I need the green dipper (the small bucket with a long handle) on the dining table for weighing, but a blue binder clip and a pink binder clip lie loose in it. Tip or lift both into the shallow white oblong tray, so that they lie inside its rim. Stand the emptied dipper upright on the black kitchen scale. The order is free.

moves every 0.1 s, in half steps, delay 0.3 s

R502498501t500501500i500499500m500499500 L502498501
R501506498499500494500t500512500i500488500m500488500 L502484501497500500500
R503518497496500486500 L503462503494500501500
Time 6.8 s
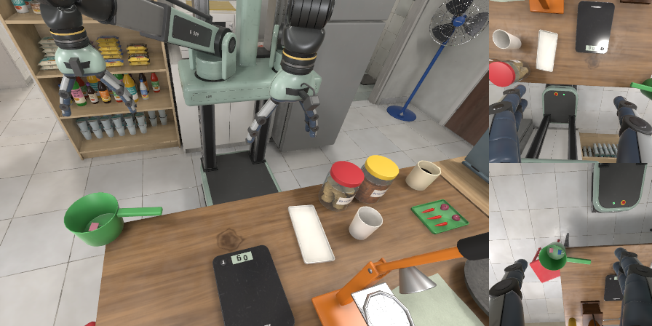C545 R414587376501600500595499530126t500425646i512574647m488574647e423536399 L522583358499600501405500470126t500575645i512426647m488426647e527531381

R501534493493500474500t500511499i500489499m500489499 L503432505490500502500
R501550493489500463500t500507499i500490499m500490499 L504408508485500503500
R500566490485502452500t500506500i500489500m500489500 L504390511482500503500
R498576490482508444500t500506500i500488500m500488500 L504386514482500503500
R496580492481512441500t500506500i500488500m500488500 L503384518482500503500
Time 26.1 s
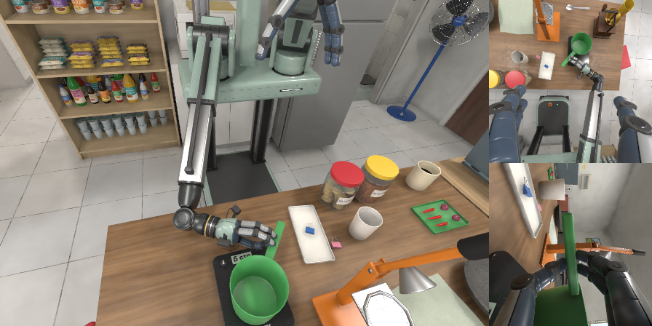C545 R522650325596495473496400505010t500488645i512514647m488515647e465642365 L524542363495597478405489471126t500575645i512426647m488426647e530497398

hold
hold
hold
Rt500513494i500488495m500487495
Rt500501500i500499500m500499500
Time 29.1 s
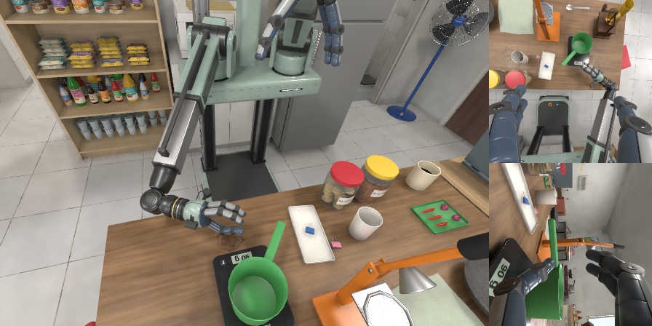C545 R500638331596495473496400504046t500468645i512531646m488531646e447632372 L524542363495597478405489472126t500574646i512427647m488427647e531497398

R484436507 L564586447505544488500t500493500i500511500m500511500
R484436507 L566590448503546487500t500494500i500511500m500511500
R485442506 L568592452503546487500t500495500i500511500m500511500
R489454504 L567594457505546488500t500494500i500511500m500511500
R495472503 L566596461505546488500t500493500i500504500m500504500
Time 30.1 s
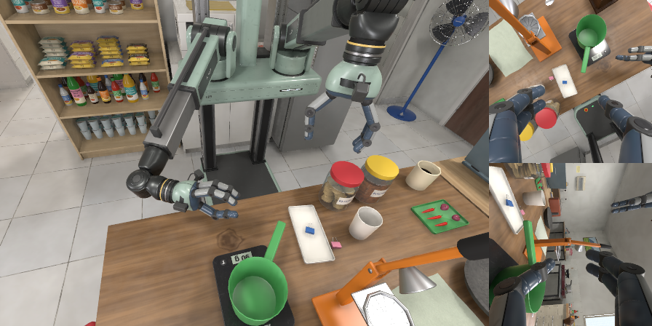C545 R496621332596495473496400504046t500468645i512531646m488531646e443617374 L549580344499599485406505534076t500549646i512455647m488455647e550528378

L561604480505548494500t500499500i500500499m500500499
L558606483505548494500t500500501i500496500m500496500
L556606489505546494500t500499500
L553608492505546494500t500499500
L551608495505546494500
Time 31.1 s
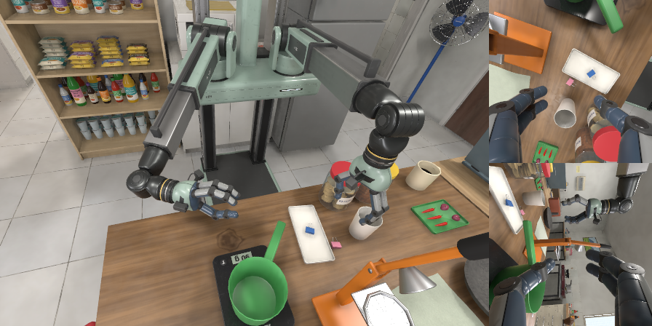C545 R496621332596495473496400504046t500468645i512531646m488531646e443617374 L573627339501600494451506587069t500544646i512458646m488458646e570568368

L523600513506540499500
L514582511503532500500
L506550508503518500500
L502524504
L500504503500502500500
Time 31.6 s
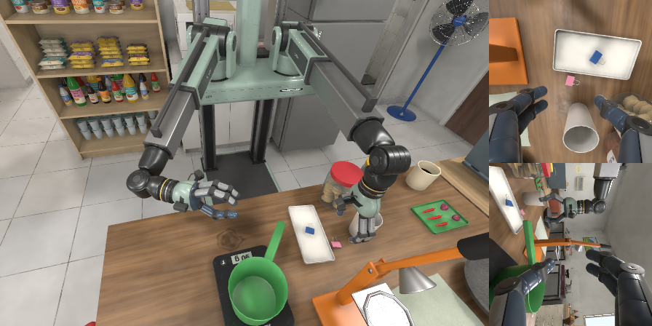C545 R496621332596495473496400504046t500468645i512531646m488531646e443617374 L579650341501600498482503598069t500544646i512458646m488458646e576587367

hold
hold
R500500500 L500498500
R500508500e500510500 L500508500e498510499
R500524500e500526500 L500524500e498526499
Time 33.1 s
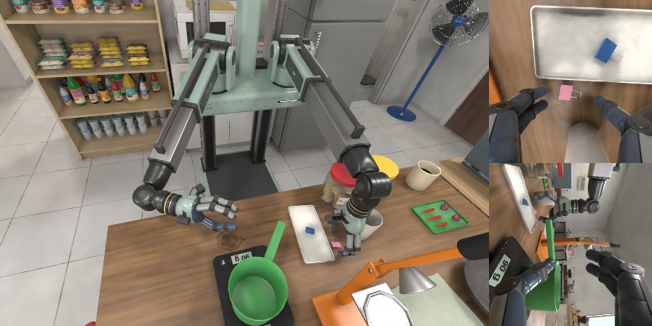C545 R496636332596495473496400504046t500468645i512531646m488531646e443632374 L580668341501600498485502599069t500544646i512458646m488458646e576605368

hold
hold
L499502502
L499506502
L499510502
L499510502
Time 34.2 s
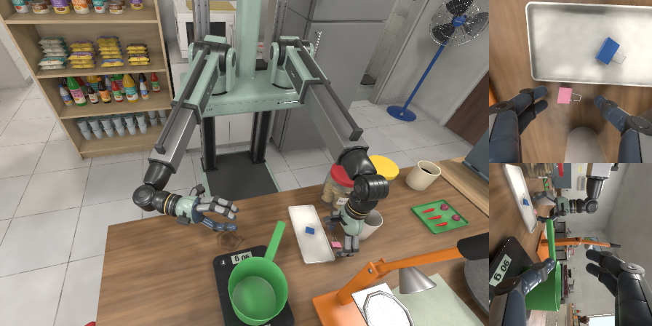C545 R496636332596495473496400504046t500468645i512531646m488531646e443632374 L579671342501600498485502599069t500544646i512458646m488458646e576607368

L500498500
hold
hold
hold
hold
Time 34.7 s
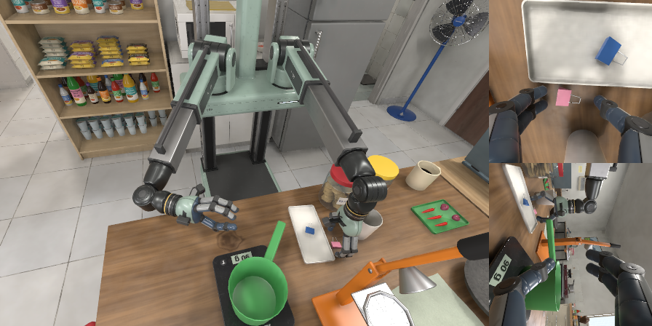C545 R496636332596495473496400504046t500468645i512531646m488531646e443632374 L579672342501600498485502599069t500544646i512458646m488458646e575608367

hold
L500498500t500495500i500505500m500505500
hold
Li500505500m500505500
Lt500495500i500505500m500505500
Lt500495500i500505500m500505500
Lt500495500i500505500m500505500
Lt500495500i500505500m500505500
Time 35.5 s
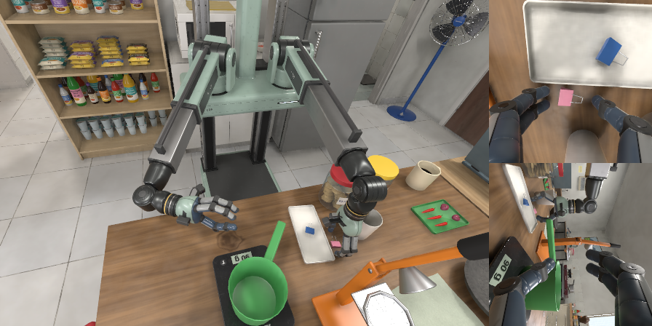C545 R496636332596495473496400504046t500468645i512531646m488531646e443632374 L579671342501600498485502599061t500540646i512462646m488462646e575608368

Lt500495500i500505500m500505500
Lt500495500i500505500m500505500
Lt500495500i500505500m500505500
L500498500t500499500i500505500m500499500
L500494500t500498500i500501500m500501500
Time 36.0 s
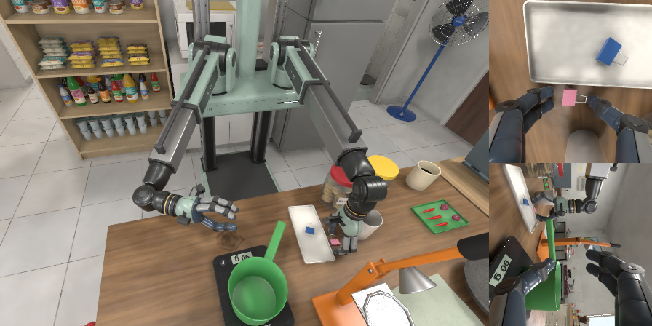C545 R496636332596495473496400504046t500468645i512531646m488531646e443632374 L579671342501600498485502599047t500533646i512469647m488469647e575608368

L500486500t500494498i500503499m500504499
L500476503t500490498i500505499m500507499
L500468503t500490497i500507498m500507498
L500464503m500508498
L502466501t500491498i500508498
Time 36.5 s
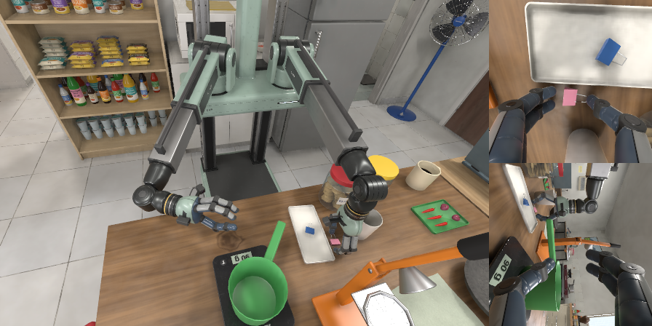C545 R496636332596495473496400504046t500468645i512531646m488531646e443632374 L579670341501600498485502599044t500532645i512471647m488469647e575606368

L502476501
Li500507499m500507499
hold
L500498500
hold
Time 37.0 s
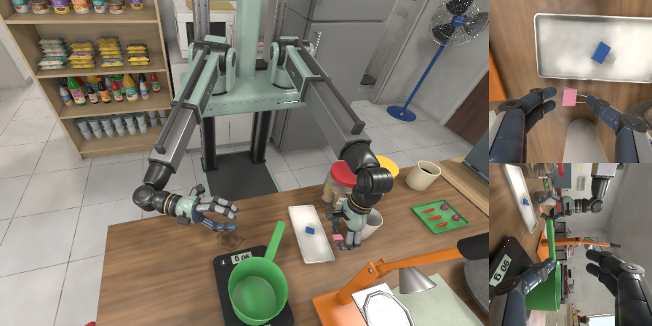C545 R496636332596495473496400504046t500468645i512531646m488531646e443632374 L579664342501600498485502599044t500532645i512471646m488470646e575602368

hold
hold
L499498502
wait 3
L491498498498508499500
L480496496498516499500
L467496493500526497500
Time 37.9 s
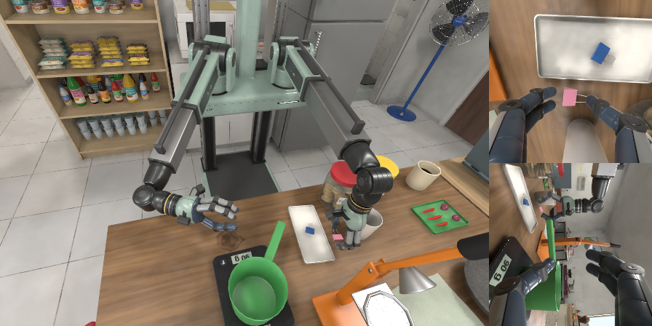C545 R496636332596495473496400504046t500468645i512531646m488531646e443632374 L579664342501600498485502599044t500531645i512471647m488470646e575602368

L462496492500534497500
L461496491500540497500
L461498491498544499500
L465498492498544499500
L467502493498544499500
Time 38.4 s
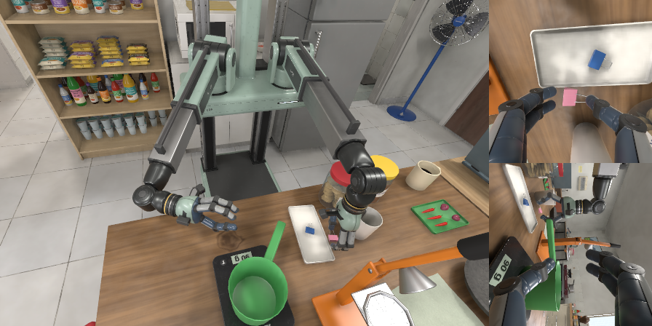C545 R496636332596495473496400504046t500468645i512531646m488531646e443632374 L573664341502600497501503600044t500531645i512471647m488470646e569601367

L473504496498544499500
L477506497498544499500
L481512498500538500500
L484518497500530500500
L488522498500520500500
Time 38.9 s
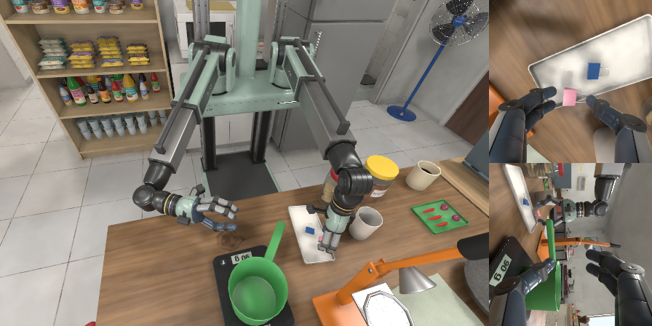C545 R496636332596495473496400504046t500468645i512531646m488531646e443632374 L566664339502600495534504594044t500531645i512471647m488470646e564602366

L493522499
L496518499
L498514499
hold
hold
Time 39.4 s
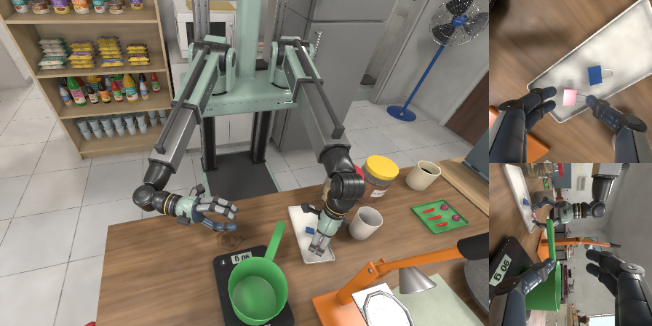C545 R496636332596495473496400504046t500468645i512531646m488531646e443632374 L563669339501600495550504587044t500531645i512471647m488470646e562606366

hold
hold
L502500501t500495499i500504499m500504499
Lt500499500i500501500m500501500
Lt500502500i500498500m500498500
Lt500504500i500496500m500496500
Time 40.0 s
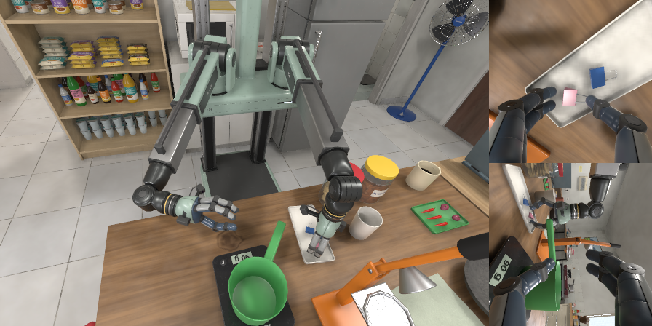C545 R496636332596495473496400504046t500468645i512531646m488531646e443632374 L563670338501600495550504587044t500532645i512471647m488470646e562607366

L500488503t500504500i500495500m500495500
L499474502
L499452502i500496500m500498500
L499434502
L501418506
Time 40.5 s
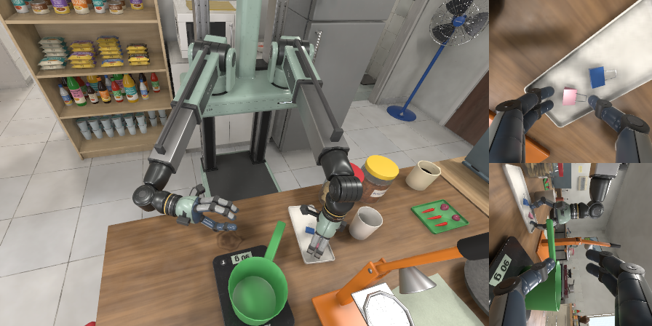C545 R496636332596495473496400504046t500468645i512531646m488531646e443632374 L563669339501600495550504587053t500536645i512467647m488465647e562606366

L500408510
L500404516
L498404522
L499408530
L498412537
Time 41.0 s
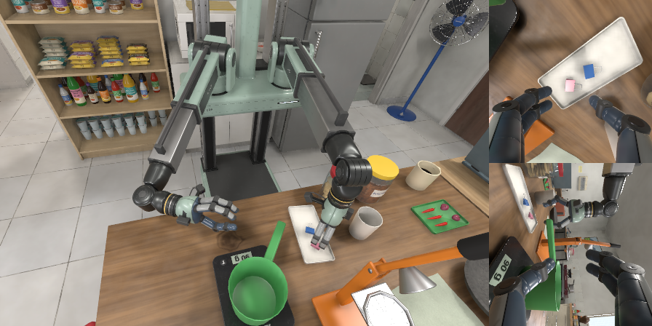C545 R496636332596495473496400504046t500468645i512531646m488531646e443632374 L563652340501600495550504587055t500537645i512464647m488465647e561592368

L498424540
L498442537
L498464524501500498500
hold
hold
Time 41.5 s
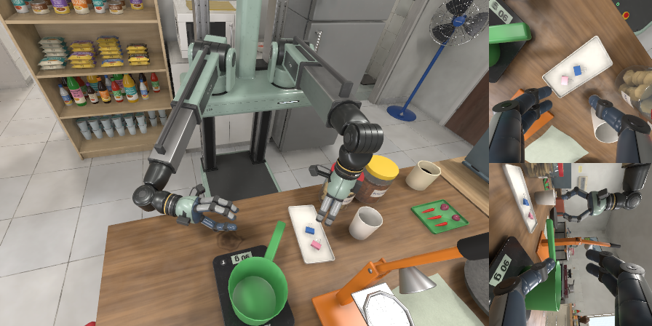C545 R496636332596495473496400504046t500468645i512531646m488531646e443632374 L563635347501600495550504587055t500537645i512464647m488465647e561577375

hold
hold
hold
hold
hold
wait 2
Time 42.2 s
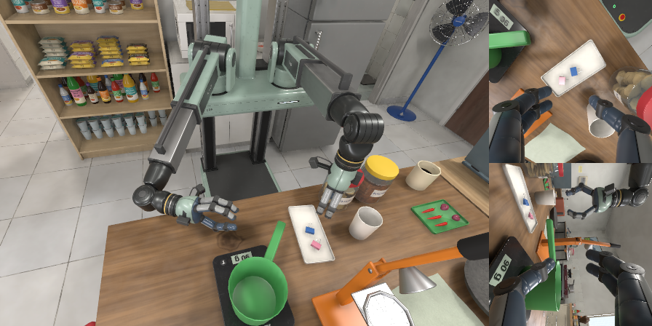C545 R496636332596495473496400504046t500468645i512531646m488531646e443632374 L562633348502600495550503587055t500537645i512464647m488465647e560575376

hold
hold
hold
hold
hold
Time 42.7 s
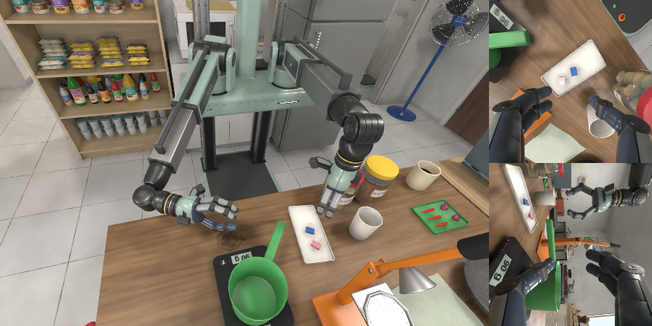C545 R496636332596495473496400504046t500468645i512531646m488531646e443632374 L562633348502600495550503587055t500537645i512464647m488465647e560575376

hold
hold
hold
hold
hold
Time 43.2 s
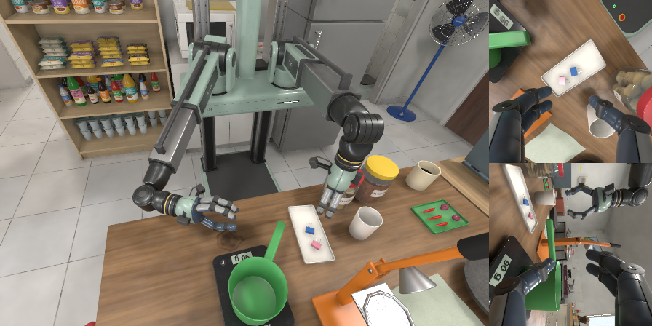C545 R496636332596495473496400504046t500468645i512531646m488531646e443632374 L562633348502600495550503587055t500537645i512464647m488465647e560575376

done
